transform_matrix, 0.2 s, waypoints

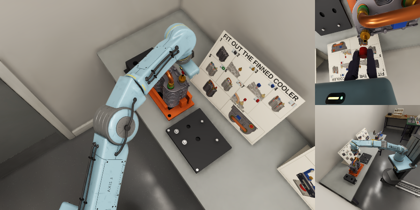R 761 -75 277, 14 -11 -98, 63 78 0, 18. Base. Camera 233 -139 1081, 40 12 -91, 30 -95 0
matrix: -0.768 0.626 0.135 0.761 0.615 0.780 -0.113 -0.075 -0.176 -0.004 -0.984 0.277; gripper: 0.018
base: 0.000 0.000 0.000

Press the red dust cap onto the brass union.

matrix: -0.764 0.631 0.135 0.764 0.622 0.775 -0.111 -0.072 -0.175 -0.001 -0.985 0.256; gripper: 0.000
base: -0.001 0.000 0.000
